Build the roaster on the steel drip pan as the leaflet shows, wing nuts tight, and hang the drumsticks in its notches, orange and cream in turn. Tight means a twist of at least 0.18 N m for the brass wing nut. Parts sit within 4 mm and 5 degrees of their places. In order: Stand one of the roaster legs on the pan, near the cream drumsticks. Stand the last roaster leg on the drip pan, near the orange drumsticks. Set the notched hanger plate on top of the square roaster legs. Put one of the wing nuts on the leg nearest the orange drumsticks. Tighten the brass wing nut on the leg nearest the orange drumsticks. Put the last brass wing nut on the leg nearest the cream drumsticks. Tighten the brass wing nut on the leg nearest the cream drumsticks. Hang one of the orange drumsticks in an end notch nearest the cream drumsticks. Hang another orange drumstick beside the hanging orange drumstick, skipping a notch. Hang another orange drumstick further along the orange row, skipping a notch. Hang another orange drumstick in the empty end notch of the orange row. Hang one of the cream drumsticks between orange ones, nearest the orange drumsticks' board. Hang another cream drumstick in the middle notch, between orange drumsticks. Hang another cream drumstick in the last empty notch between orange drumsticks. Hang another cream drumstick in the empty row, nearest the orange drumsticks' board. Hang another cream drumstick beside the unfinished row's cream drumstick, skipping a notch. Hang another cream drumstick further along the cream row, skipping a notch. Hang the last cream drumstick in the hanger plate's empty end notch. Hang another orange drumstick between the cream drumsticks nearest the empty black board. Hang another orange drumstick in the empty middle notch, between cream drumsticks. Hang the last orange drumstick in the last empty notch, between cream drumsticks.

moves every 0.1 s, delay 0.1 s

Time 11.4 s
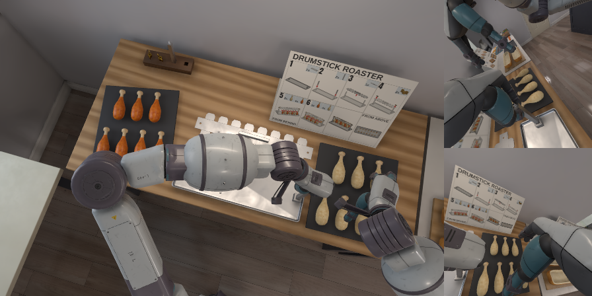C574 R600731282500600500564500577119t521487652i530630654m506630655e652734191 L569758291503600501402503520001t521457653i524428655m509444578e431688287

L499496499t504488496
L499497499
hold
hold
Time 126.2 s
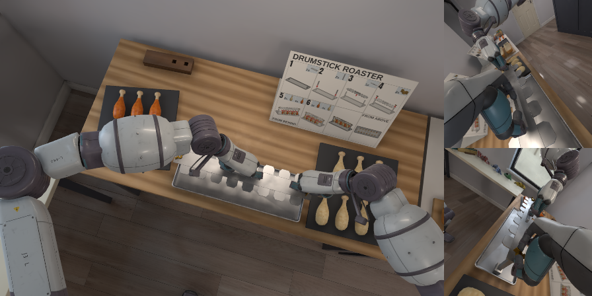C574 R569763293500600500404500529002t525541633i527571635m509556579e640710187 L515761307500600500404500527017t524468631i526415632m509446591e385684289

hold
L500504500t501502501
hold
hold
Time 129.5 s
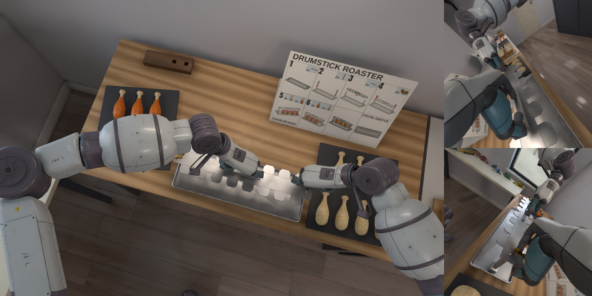C574 R570761296500600500404500529002t525541633i527571635m509556579e638710190 L516760308501600500404501527021t524471633i525414634m509446593e385685289

R501501502 Li498493505
Lt499502502
Li498492505
R499501499 Li498491506
R498501496 Lt499503503
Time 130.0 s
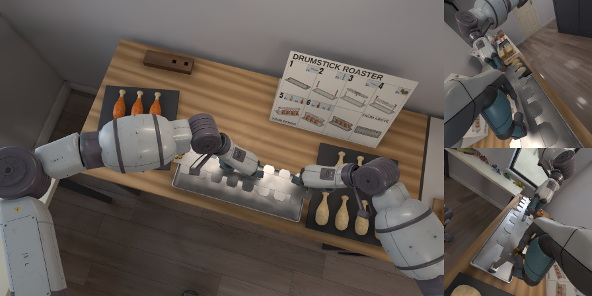C574 R570761296500600501404500529002t525541633i527571635m509556579e638710190 L516760308501600500404501527021t524471633i525414634m509446593e385685289

R498501494 Li498491506
R498502494 Li498490506
R500503497
R501502500 Lt500504502
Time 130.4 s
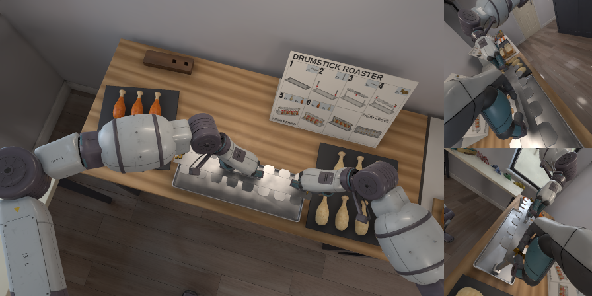C574 R569761293500600501404500529002t525541633i527571635m509556579e639710187 L516760308501600500404501527020t524471633i525413635m509446593e385685289

Li498489506
Lt500505502
hold
R501502503 Li497488506
R501504503 Lt499505502
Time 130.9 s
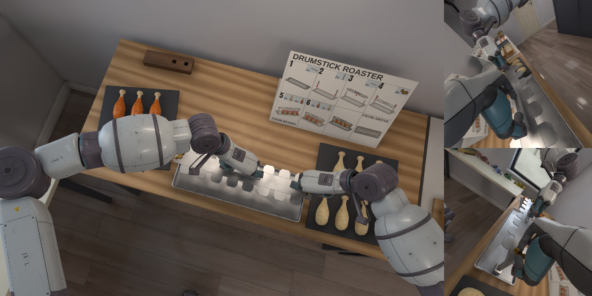C574 R569761293500600501404500529002t525541633i527571635m509556579e640710187 L516760308502600500404501527021t524471633i525413635m509446593e385686289

Li497487506
R501504502
hold
R502504503 Lt500504502i497486506
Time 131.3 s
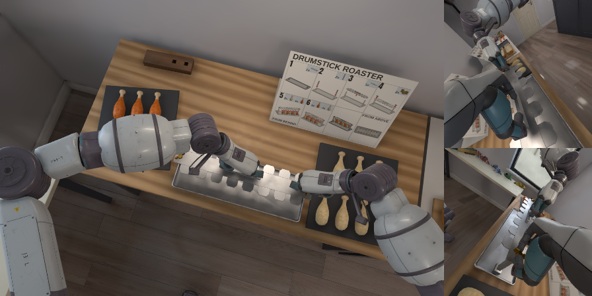C574 R569762293500600501404500529002t525541633i527571635m509556579e639711187 L516760308502600500404502527022t524472633i525413635m509446593e385686289

R501504503
R500505502
R500504502 Li497486506
hold
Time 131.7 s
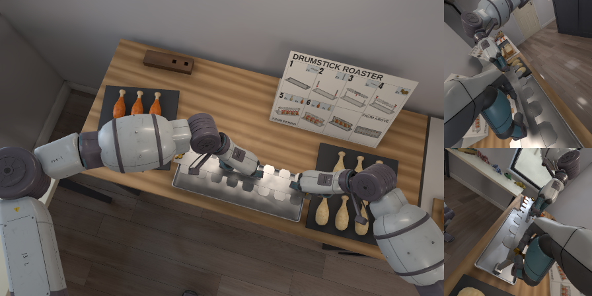C574 R569763293500600501404500529002t525541633i527571635m509556579e639711187 L515760308502600500404502527022t524472633i525413635m509446593e384686289

Li497486506
R501502503 Li497485506
hold
R501503502499507500500 Lt501503502
R501504502499515500500e505495488 Li497485506
R501503502500519500500e506493485
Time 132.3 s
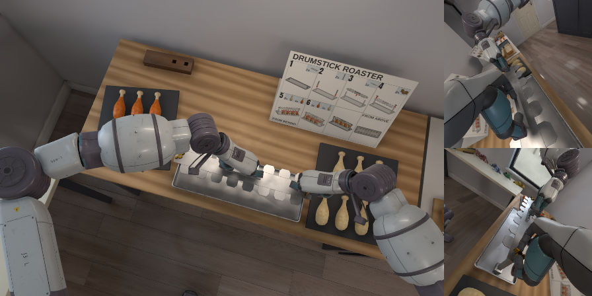C574 R569764293500600500405500533002t525541634i527571634m509556579e640711186 L515760308502600500404502527023t524472633i525412635m509446593e384686289

R501502502500519500500 Li497485506
R502502503500519500500
R502502504500519500500
R501502503501519500500
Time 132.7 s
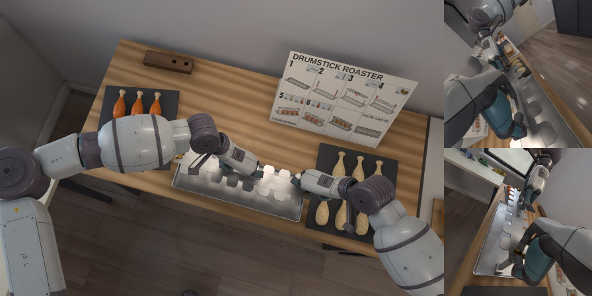C574 R569764293500600500418500558003t524540634i527570634m509556579e642709180 L515760308502600500404502527023t524472633i525411635m509446593e384686289

R501502502501519500500
R501502502500519500500 Lt501503501
R501502503500519500500
R501502503500519500500e502496495 Li498488506
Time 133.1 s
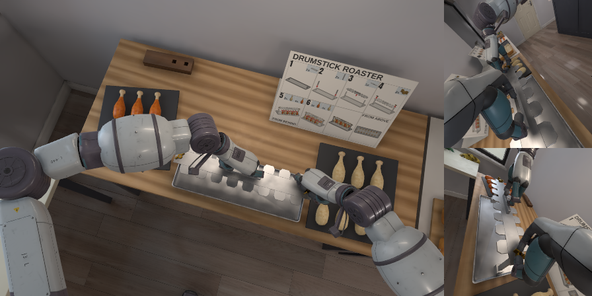C574 R570764293500600500438500579003t524540634i527570634m509556579e643708176 L516760308502600500404502527024t524473634i525410635m509446593e384686289

R500502503500518500500i500497499 Li498489506
R500502502500512500500t500502499i500499499 Lt501502501
R500501502t500499500i500501500
R500499502500501499500 Lt501501501i498490507
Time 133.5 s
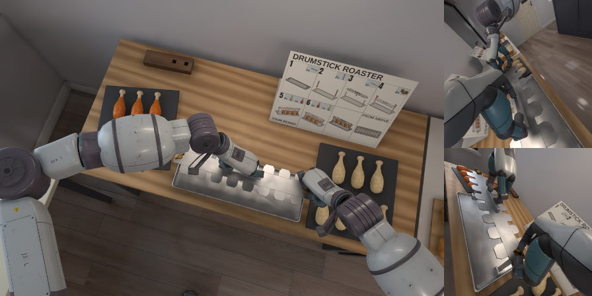C574 R570764293499600500459500591003t523540634i527570634m509556579e644707174 L516760308502600500404502527025t524473633i525410635m509446593e384686289

R500497503 Lt500501501
R501492502
R501488502t501499500i500502500 Li497491506
R501489502t500495499i499507500m500499502 Lt500500499
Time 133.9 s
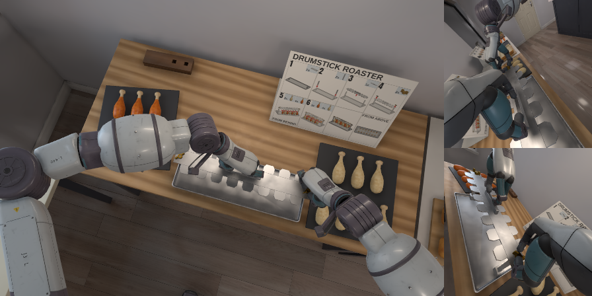C574 R569761293500600501460500592005t524538634i527571634m509556579e644706174 L516760308503600500404503527025t524473634i525410635m509446593e384686289

R502493502t500492500i498511501m500499507 Li498491506
R502497501t500491500i498513500m500500507
R502500499t500491500i498512500m500500508 Lt500499500i498492506
R503502496t500490504i499511502m500500507
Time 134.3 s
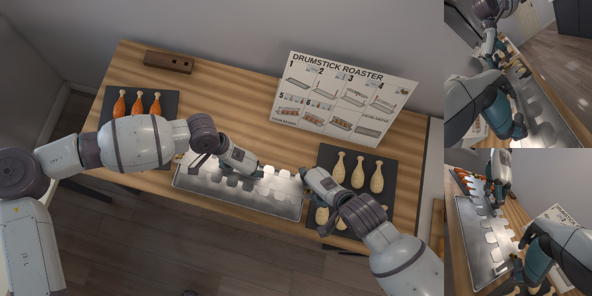C574 R570757292500600501460500592017t524531634i526582635m509555585e644705174 L516760308503600499404503527024t524473633i525410635m509446593e384686289

R504503494t498489510i497511508m500500506
R504503494t497489514i497511513
R503503494t498491514i497510516 Lt500499501i498493506
R503503495t500492509i499504510
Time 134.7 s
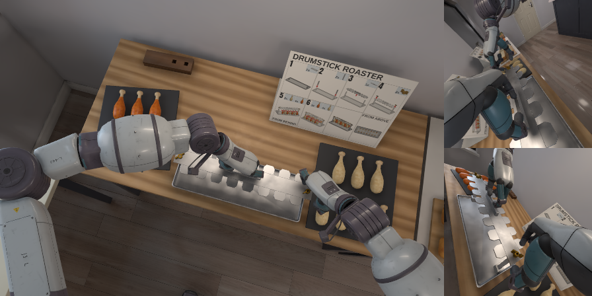C574 R571757289500600501460500592038t522518644i523598643m509555592e645704171 L516760308503600499404503527024t524472633i525410635m509446593e384686289

R503503496t502496505i500501505
R502502498t502499502i500502502
Rt502500501 Li498493506
hold
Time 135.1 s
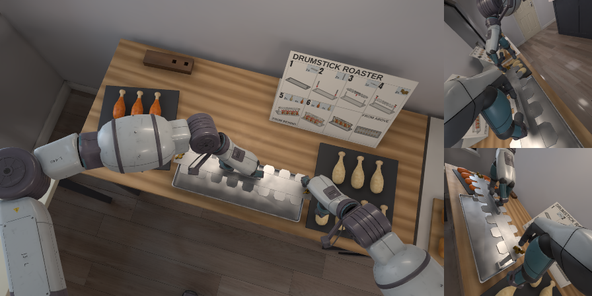C574 R571758286500600501460500592048t523511653i521604654m509555593e645704168 L516760308503600499404503527023t524472633i525411635m509446593e384686289

Rt498500500 Li498493506
hold
Li498494505
hold
R501503502
hold
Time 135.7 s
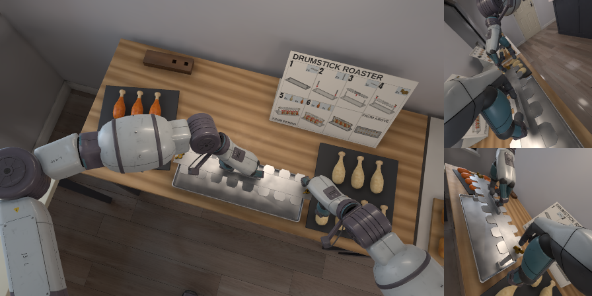C574 R571758286500600500460500592049t522511654i521605655m509555593e645704168 L516760308503600499404503527023t524472633i525411635m509446593e384686289

hold
hold
R511502502499499500500 Li498495505
R521502500499498500500 Lt499500500
R522502494500498501500
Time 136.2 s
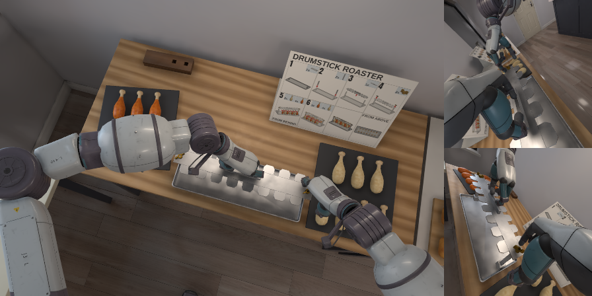C574 R573758286501600500459500591049t522511654i521606655m509555593e646704167 L516760308503600499404503527023t524472633i525411635m509446593e384686289

R515502487500498501500
R506502484500498500500e503492481
R498501484499497500500
R490501487i501497500
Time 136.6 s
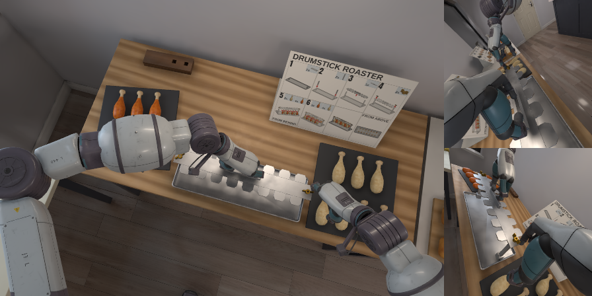C574 R579758281500600501457499590050t522511654i521608655m509555593e647702159 L516760308503600499404503527023t524472633i525412635m509446593e384686289

R484501492499498500500i501496500
R481502501500497500500 Lt500499500i498494505
R481502511500497500500i502499500
R487503519499497500500
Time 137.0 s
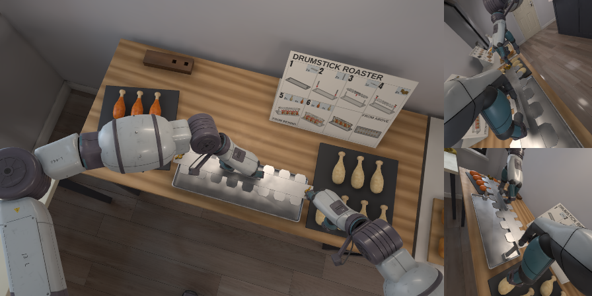C574 R574758276500600501454500589048t521511654i521603655m509555593e647701158 L516760308502600500404503527022t524472633i525412635m509446593e384686289

R496503523499497500500i501503500 Lt501500500
R506503522i500504500
R514502519500498500500i500505500
R520501511500498500500i499505499 Lt501501501
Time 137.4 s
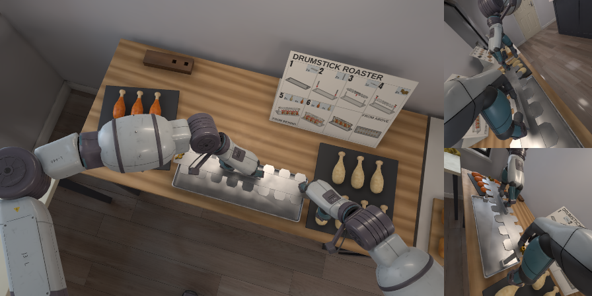C574 R571758284500600500451500587047t522511654i523602655m509555593e646704166 L516760308503600499404503527022t524471633i525411635m509446593e384686289

R522501502500498500500
R519502492500498500500
R514503486500498500500i499499500
R505504483500498500500i499497501
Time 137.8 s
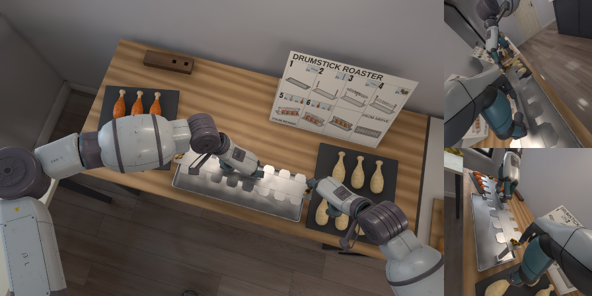C574 R579758285500600500447500585051t522511654i522610654m509555593e646703163 L516760308503600499404503527022t524471633i525411635m509446593e384686289

R495504484499498500500i499495501
R487503489499498500500i500494501e501496495 Lt500501501
R482502495499497500500i501494501
R481502504i501497500
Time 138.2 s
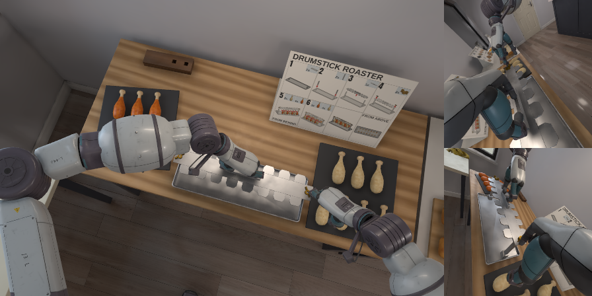C574 R578759277500600500445500584050t521511654i520606655m509555593e647702157 L516760308502600500404502527022t524472633i525412635m509446593e384686289

R484502513499497501500i501500500 Li498493505
R491502520500497501500
R498502524500497500500i501504500
R508502521
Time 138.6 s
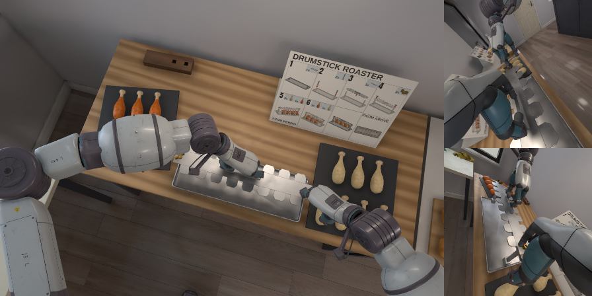C574 R572759281500600500442500581047t522511654i521601655m509555593e646703163 L516760308502600500404502527022t524471633i525412635m509446593e384686289

R516501517500498500500i500505500 Lt500502501
R521501509500498500500i499504499
R522501501500498500500i499502499
R520501491500498500500
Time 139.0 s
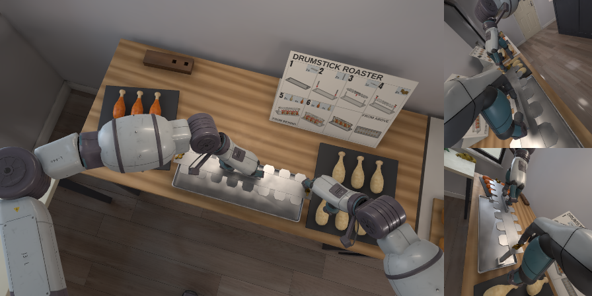C574 R577759287500600500439500579050t522511654i522607655m509555593e645704167 L516760308502600500404503527022t524471633i525411635m509446593e384686289

R514500485i499498500
R503500483500498500500i499496501
R493501485499498500500i500495501e502494489
R485502491499498500500i501495501
